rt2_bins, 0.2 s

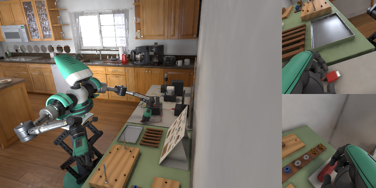R 517 -536 273, 31 14 -94, 42 -91 0, 11, tips 17 28 106, 17 66 108, 6 44 74, -10 40 66, -22 40 59. L 492 303 8, -36 -5 -93, -13 99 0, 18, tips 17 -23 106, 17 -69 107, 6 -43 73, -10 -40 65, -21 -39 59. Base. Camera 972 -1087 899, -30 87 -38, 95 32 -3

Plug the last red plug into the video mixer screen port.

0 128 128 128 128 128 128 225 128 128 128 128 128 128 128 128 128 128 128 128 128 128 128 129 128 122 128 128 128 209 128 127 128 128 128 128 128 128 127 128 128 127 128 127 128 128 128 128
